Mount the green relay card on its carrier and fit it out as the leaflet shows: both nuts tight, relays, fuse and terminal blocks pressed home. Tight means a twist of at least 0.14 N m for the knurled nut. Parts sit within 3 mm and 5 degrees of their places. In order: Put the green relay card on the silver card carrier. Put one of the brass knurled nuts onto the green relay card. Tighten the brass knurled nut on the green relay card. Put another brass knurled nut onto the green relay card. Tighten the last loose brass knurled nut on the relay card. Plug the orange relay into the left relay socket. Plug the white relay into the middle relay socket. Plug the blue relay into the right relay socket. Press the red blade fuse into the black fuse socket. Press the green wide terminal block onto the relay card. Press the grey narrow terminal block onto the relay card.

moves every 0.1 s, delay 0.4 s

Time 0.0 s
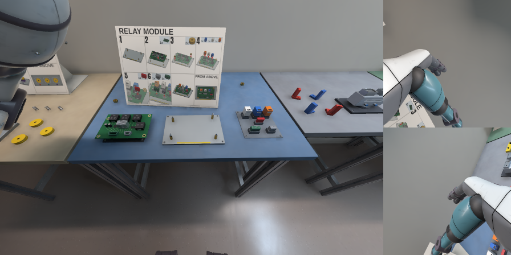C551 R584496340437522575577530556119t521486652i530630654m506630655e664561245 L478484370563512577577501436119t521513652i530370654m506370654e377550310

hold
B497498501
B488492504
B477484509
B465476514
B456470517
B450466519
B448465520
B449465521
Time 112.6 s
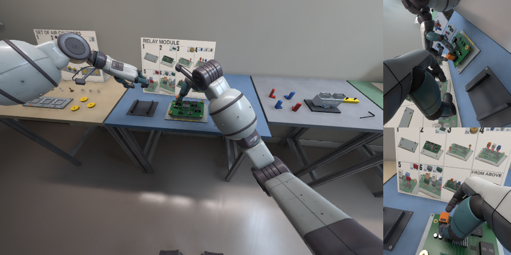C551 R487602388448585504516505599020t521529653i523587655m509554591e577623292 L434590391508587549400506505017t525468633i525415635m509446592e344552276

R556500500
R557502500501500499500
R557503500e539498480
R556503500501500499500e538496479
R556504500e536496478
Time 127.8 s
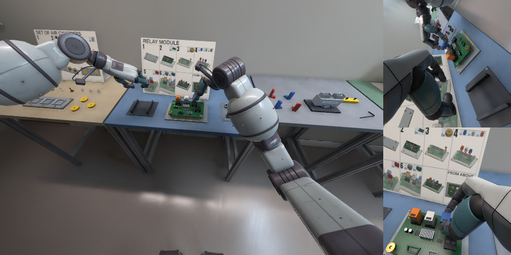C551 R505603386452588503519507598011t521535653i523577654m509555579e589622289 L434590391508587549400506505017t525468633i525415635m509446592e344552276

R500504500
hold
R500503500
hold
hold
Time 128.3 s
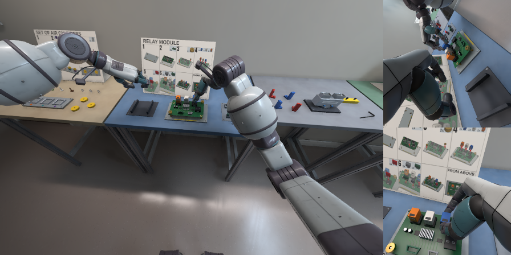C551 R506604387452588502518508598011t521535653i523577654m509555579e589622288 L434590391508587550400506505017t525468633i525415635m509446592e344552276

hold
R500503500499499499500t502518495i503483494m500500501
R501505500498498498500t503528491i505473490
R501507501t503529491
R500509500i504473490m500501500
R500513500
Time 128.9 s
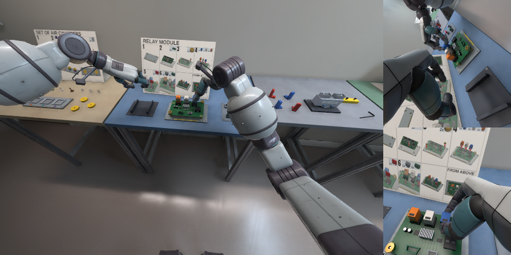C551 R506604387452588502518508598011t522535653i523577654m509555579e589622288 L434591391508587550400506505017t525468633i525415635m509446592e344552276

R499516500
R500516500i505472489m500500499
R499512500
R500506500499500499500
R500502500
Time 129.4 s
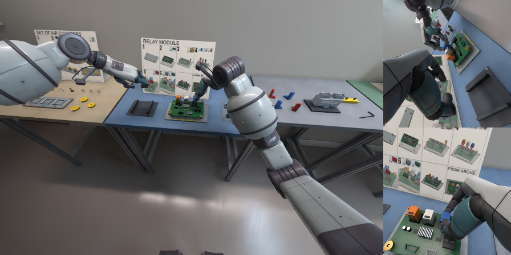C551 R506605387453588500517509598010t522536653i524577654m509556579e589622289 L434590391508586550400506505017t525468633i525415635m509446592e344552276

R500500500
R500499500
hold
R501499500
hold
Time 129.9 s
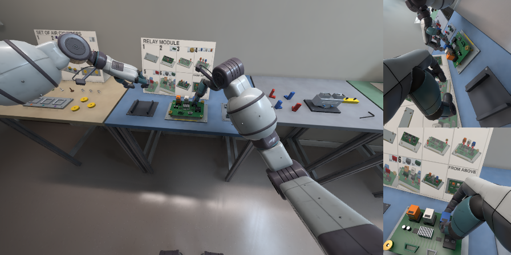C551 R506606387453589500517509598010t522535653i524576654m509556578e589622288 L434591391508587549400506505017t525468633i525415635m509446592e344552276

hold
R500500500t501515496i502486496
R500501500t500501500i500499500
Rt500499500i500501500
hold
Rt500499500i500500499
Ri500501500
Rt500496500i499505500m500500501
Rt500494499i499508500m500499506
Rt500496500i499507500m500500507
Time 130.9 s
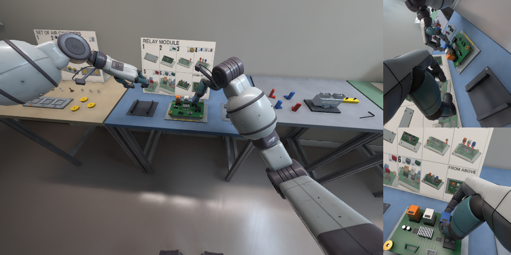C551 R506606387454589500517509598014t522533653i523579654m509556578e589622288 L434591391508587549400506505017t525468633i525415635m509446592e344552276

Rt500499500m500500507
Rm500500507
R502497500t500503500i500498500m500499508
R505492500t500507499i501495499m500499505
R512485499t500501500i500500501m499500503
R521481498501501500500t500501500i500500501
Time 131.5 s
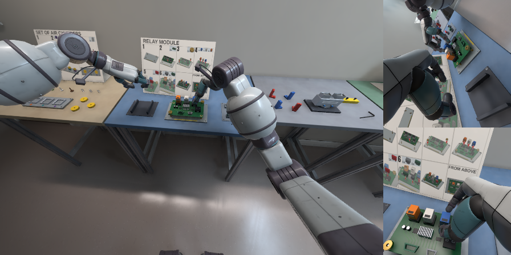C551 R506606387454589500517509598022t522528653i522587654m509555586e589622288 L434590391508587549400506505017t525468633i525415635m509446592e344552276

R533483496t500509498i501491498m500500498
R545489492502501499500t500499501i500499500m500500501e532496487
R553496490502501499500t500498501m500500501e539498478
R556501489502502499500i499505501
R556503489502502499500
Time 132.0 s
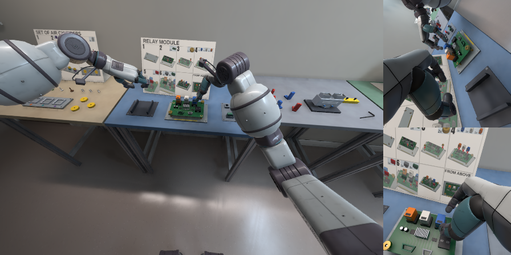C551 R512600386454589501517508598017t522532653i523586655m508555592e594620288 L434591391508587549400506506017t525468633i525415635m509446592e344552276

R555505489502501499500
R555505489502501499500
R556504489503502499500
R550509490
R539519492502501499500
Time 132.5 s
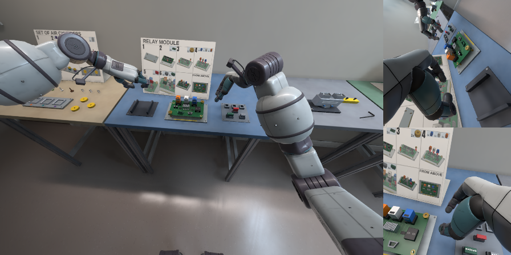C551 R541599381455589506520503598017t522531654i523584655m508555593e613620275 L434591391508587550400506506017t525468633i525415635m509446592e344552276

R521527496
R503529500
R493525502
R491520502
R494512502
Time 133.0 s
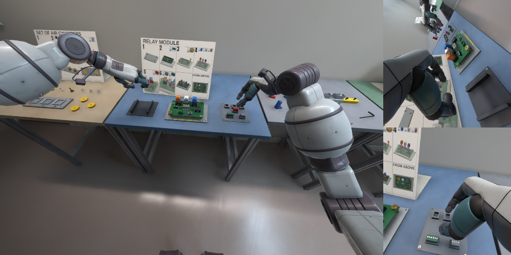C551 R563607376457589510522499597017t522531654i523584655m508555593e625621258 L434590391508586550400506506017t525468633i525415635m509446592e344552276

R497506501
hold
hold
hold
Rt500506500i500497500
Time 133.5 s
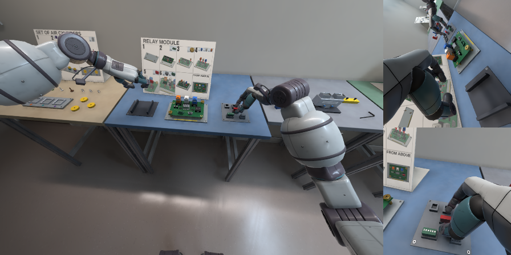C551 R561615377457590510522499597017t522531654i523584655m508555593e622624256 L434591391508587549400506505017t525468633i525415635m509446592e344552276

Rt500507500i501496500
Rt500507499i501496500
Rt500506499i501495500
Rt500505500i500496500
Rt500503500i500496500
Rt499503500i500496500
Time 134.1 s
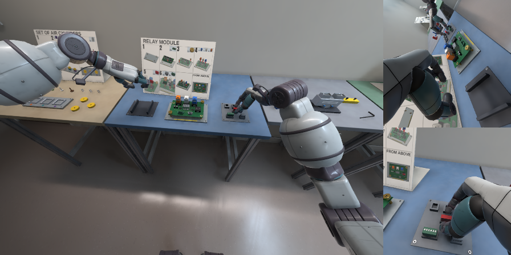C551 R560615377457590511522499597008t522538653i524580655m508555593e622624256 L434591391508587549400506505017t525468633i525415635m509446592e344552276

Rt499504500i500496500
Ri500496500
Rt500504500i500495500
Rt500504500i500497500
Rt501503499i501497499m500500499
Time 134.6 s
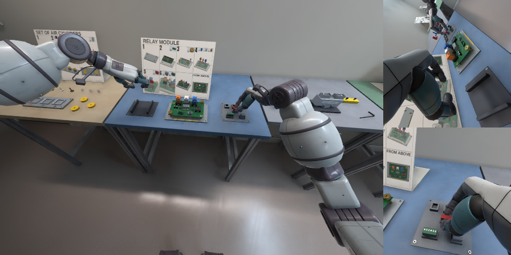C551 R560615377457590511522499597000t521544653i524574655m508555593e622624256 L434591391508587549400506505017t525468633i525415635m509446592e344552276

Rt501507497i501493497m500500496
Rt501511496i502489496
R500497500m500500496
R500491500m500500496
R500483500m500500496
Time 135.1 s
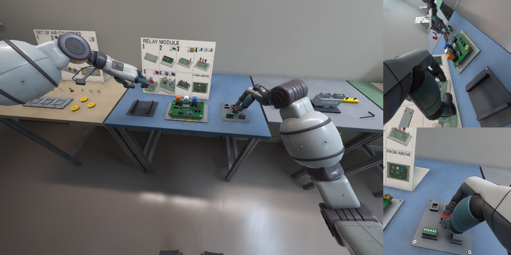C551 R560615377457590511522499597000t521546653i524572655m508555592e622624256 L434591391508587549400506505017t525468633i525415635m509446592e344552276

R500476500t502510497m500500496
R491473500m500500496
R477474499
R461482498m500500496
R451491498
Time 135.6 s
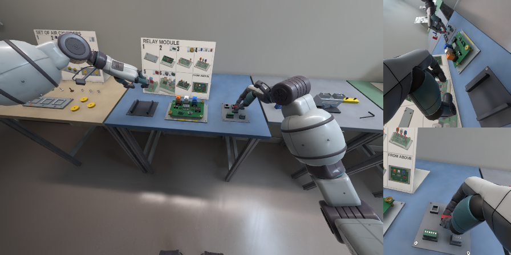C551 R560609377457590511522499597000t521546653i524572655m508555585e623622258 L434591391508587549400506505017t525468633i525415635m509446592e344552276

R446498497m500500497
R445500497
R445500497500500501500
R445500497e468505521
R449501498
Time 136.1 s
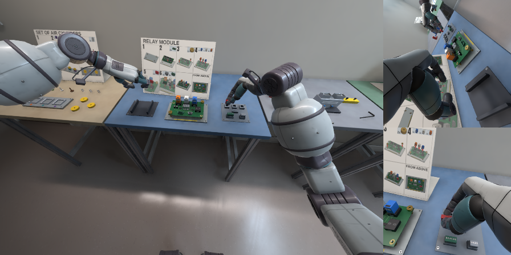C551 R539601376457590511523499597000t521546653i524572655m508555580e613623270 L434591391508587549400506505017t525468633i525415635m509446592e344552276

R456503498
R466505498
R479509498
R491509499
R497505500
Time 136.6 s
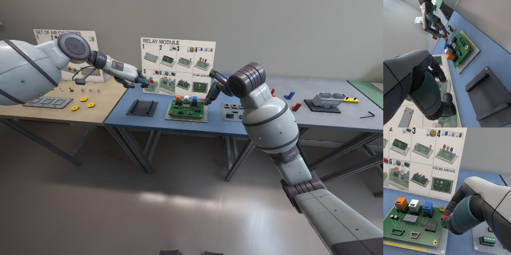C551 R513602375456589511522499597000t521546653i524572655m508555579e597626279 L434590391508587549400506505017t525468633i525415635m509446592e344552276

hold
R500500500
hold
R501500500499501500500
R500500500497502499500
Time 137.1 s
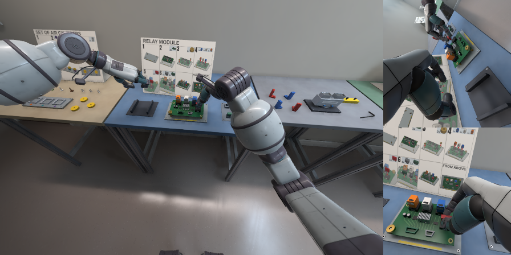C551 R509604375456589511523500597000t521546653i524572655m508555579e593627280 L434590391508587549400506505017t525468633i525415635m509446592e344552276

R499501500496503498500
R499502500
R499502500
R500502500
R500503500
R500504500
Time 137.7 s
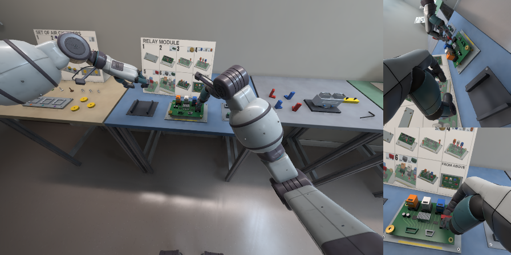C551 R509605374458590508526503597000t521546653i524572655m508555579e592627281 L434590391508587549400506505017t525468633i525415635m509446592e344552276

R500504500
R500503500499501500500
hold
R500502500500500500500
hold
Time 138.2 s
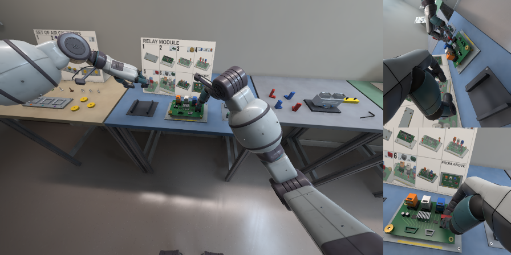C551 R509606375458590508525503597000t521546653i524572654m508555579e592627281 L434590391508587549400506505017t525468633i525415635m509446592e344552276

hold
R500503500499501500500t503517494i503483494m500501500
R499505500498501501500t505527489i505474489
R499507500t505528489i505473488
R499509500499500500500
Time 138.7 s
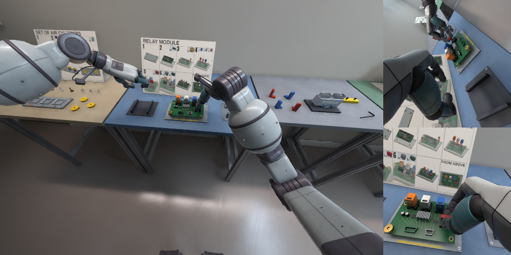C551 R509606375458590508526503597000t521546653i524572654m508555579e592627281 L434590391508587549400506505017t525468633i525415635m509446592e344552276

R500512499
R499515499m500500499
R499514499
Rt503526488
R499505500
